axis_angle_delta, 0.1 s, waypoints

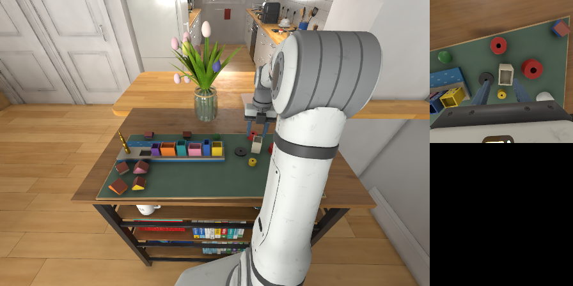R 503 -177 101, 0 0 -100, -38 -93 0, 50. Base. Head -15 42. Camera 4 128 553, 72 -19 -67, -26 -97 0

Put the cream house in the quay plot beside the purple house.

position: 0.0 -1.1 -1.0; rotation: 0.01 -0.01 -1.00 7.0
base: 0.1 0.0 0.0
head: 0.4 -0.2
